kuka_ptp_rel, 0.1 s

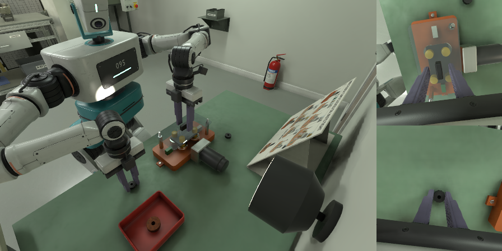R joints 83 67 -85 128 -92 91 -103, 351 -268 17, 0 0 -100, 29 96 0, 26. L joints 102 10 -89 90 -78 94 153, 423 -13 116, 0 0 -100, 96 -29 0, 44. Torso joints 241. Base. Camera 692 -508 575, -35 69 -64, 89 45 -1

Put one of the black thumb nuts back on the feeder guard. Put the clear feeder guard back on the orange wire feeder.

R: GRIP(19.5)
L: PTP_REL {A1 0.65, A2 -0.11, A3 0.48, A4 -0.46, A5 0.62, A6 0.66, A7 -0.18}
